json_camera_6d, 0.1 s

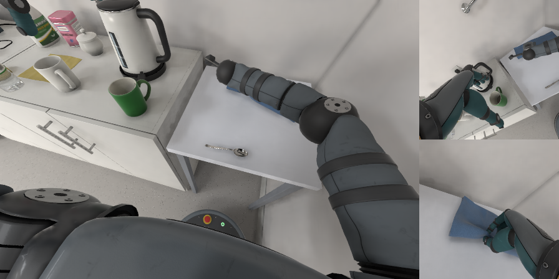R 153 -194 595, 20 34 92, 72 -69 10, 0, tips 16 38 123, 17 56 124, 6 44 64, -10 41 57, -21 40 52. L -192 -179 197, 0 52 86, -27 82 -50, 96, tips 15 12 123, 21 -106 124, 4 -106 125, -13 -107 122, -28 -104 102. Camera 433, 0 -52 -86
{"right": {"position": [0.153, -0.194, 0.595], "rotation": [-0.667, -0.640, 0.382, 0.717, -0.690, 0.098], "gripper": 0.000, "thumb": [0.016, 0.038, 0.123], "index": [0.017, 0.056, 0.124], "middle": [0.006, 0.044, 0.064], "ring": [-0.010, 0.041, 0.057], "little": [-0.021, 0.040, 0.052]}, "left": {"position": [-0.192, -0.179, 0.197], "rotation": [0.963, 0.232, -0.141, -0.271, 0.823, -0.498], "gripper": 0.096, "thumb": [0.015, 0.012, 0.123], "index": [0.021, -0.106, 0.124], "middle": [0.004, -0.106, 0.125], "ring": [-0.013, -0.107, 0.122], "little": [-0.028, -0.104, 0.102]}}

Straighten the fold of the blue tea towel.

{"right": {"position": [0.150, -0.190, 0.590], "rotation": [-0.684, -0.625, 0.375, 0.702, -0.704, 0.107], "gripper": 0.000, "thumb": [0.016, 0.049, 0.119], "index": [0.018, 0.046, 0.120], "middle": [0.006, 0.045, 0.063], "ring": [-0.010, 0.042, 0.057], "little": [-0.021, 0.040, 0.052]}, "left": {"position": [-0.192, -0.179, 0.197], "rotation": [0.963, 0.232, -0.140, -0.271, 0.824, -0.497], "gripper": 0.096, "thumb": [0.015, 0.012, 0.123], "index": [0.021, -0.106, 0.124], "middle": [0.004, -0.106, 0.125], "ring": [-0.013, -0.107, 0.122], "little": [-0.028, -0.104, 0.102]}}
